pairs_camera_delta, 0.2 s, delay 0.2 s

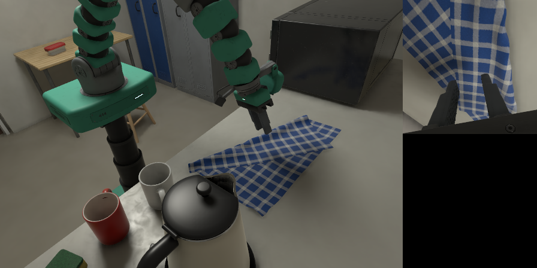R 176 -19 739, 40 81 43, -37 -29 88, 32. Camera 1438, -10 -79 -61

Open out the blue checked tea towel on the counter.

position x=+95 y=-6 z=+8 rotation rx=+9.4 ry=+4.4 rz=+3.2
